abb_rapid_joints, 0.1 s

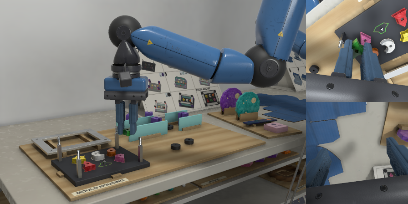R joints 8 11 103 0 -114 -8, 485 -272 141, 0 0 -100, 0 100 0, 94. L joints 49 6 104 0 -110 -96, 333 504 109, 0 -1 -100, 73 68 -1, 18. Torso joints 793. Base. Camera -318 960 345, 76 -62 -21, -63 -77 1
T_ROB_R: MoveAbsJ [7.9,10.8,103.5,0.0,-114.3,-7.9], vmax, fine, tool0;
T_ROB_R: g_MoveTo 94.0;
T_ROB_L: MoveAbsJ [48.9,5.9,103.8,0.3,-110.1,-95.8], vmax, fine, tool0;
T_ROB_L: g_MoveTo 18.1;
Set_torso [793.0];
Set_base [0.0,0.0,0.0];

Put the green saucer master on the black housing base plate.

T_ROB_L: MoveAbsJ [49.8,9.4,96.7,0.1,-106.1,-121.0], vmax, fine, tool0;
T_ROB_L: g_MoveTo 0.2;
Set_base [0.0,-0.1,0.0];
